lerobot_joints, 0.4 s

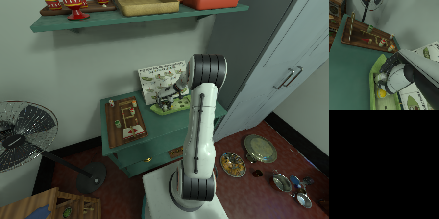R joints 24 33 101 33 60 -130, 618 -101 76, 0 0 -100, 55 84 0, 26, tips 21 41 177, 34 87 178, 9 89 178, -15 61 79, -31 60 72. Torso joints 505. Base. Camera 15 128 788, 61 -23 -76, -35 -94 0
{"j1.pos": 24.0, "j2.pos": 32.7, "j3.pos": 100.8, "j4.pos": 32.8, "j5.pos": 60.4, "j6.pos": -130.1, "grip.pos": 19, "thumb_x.pos": 21.4, "thumb_y.pos": 41.2, "thumb_z.pos": 176.6, "index_x.pos": 33.8, "index_y.pos": 87.4, "index_z.pos": 178.3, "middle_x.pos": 8.7, "middle_y.pos": 89.1, "middle_z.pos": 178.1, "ring_x.pos": -14.7, "ring_y.pos": 61.3, "ring_z.pos": 79.5, "little_x.pos": -31.2, "little_y.pos": 59.9, "little_z.pos": 72.2, "t1.pos": 505.0, "forward.pos": 0.0, "left.pos": 0.0, "turn_left.pos": 0.0}

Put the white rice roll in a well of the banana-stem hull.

{"j1.pos": 24.0, "j2.pos": 32.6, "j3.pos": 101.1, "j4.pos": 33.1, "j5.pos": 60.1, "j6.pos": -130.4, "grip.pos": 8, "thumb_x.pos": 21.6, "thumb_y.pos": 51.8, "thumb_z.pos": 173.8, "index_x.pos": 32.9, "index_y.pos": 81.8, "index_z.pos": 176.3, "middle_x.pos": 8.6, "middle_y.pos": 84.3, "middle_z.pos": 176.4, "ring_x.pos": -14.6, "ring_y.pos": 61.1, "ring_z.pos": 79.5, "little_x.pos": -30.5, "little_y.pos": 59.8, "little_z.pos": 72.2, "t1.pos": 505.0, "forward.pos": 0.1, "left.pos": -0.1, "turn_left.pos": 0.0}
